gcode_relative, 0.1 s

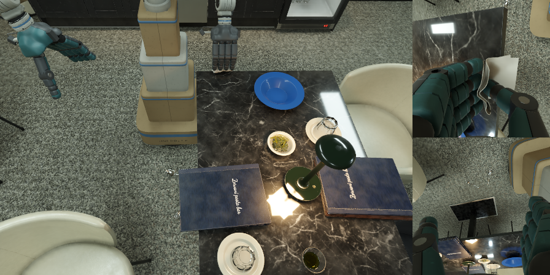R 501 -272 995, 9 30 -95, -97 25 -1, 156, tips 0 -96 181, 43 93 184, 14 93 184, -14 93 184, -43 93 184. L 245 311 794, 53 0 -85, -85 0 -53, 0, tips 0 15 181, 43 -7 184, 14 -7 184, -14 -7 184, -43 -7 184. Camera 1158 179 1630, -51 4 -86, 3 100 2

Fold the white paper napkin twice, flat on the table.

T2 G91 G1 X9.8 Y-0.5 Z-0.8 A0.2 B-2.7 C-0.1 S0.0
